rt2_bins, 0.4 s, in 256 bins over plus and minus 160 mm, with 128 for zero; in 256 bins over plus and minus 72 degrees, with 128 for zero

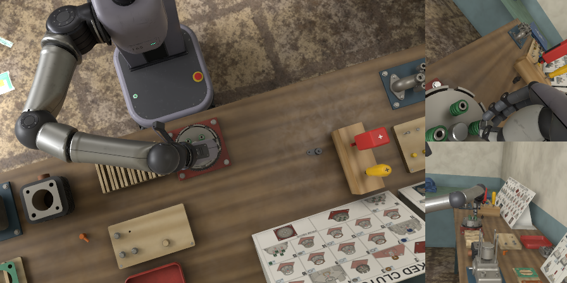R 456 71 119, 1 -2 -100, 5 100 -2, 6, tips 12 31 105, 19 48 105, 5 51 106, -8 37 47. Base. Camera 548 61 1122, -11 3 -99, 31 95 0

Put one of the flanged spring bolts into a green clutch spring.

0 128 128 128 128 129 51 255 128 128 128 128 128 128 128 128 128 128 128 128 128 128 128
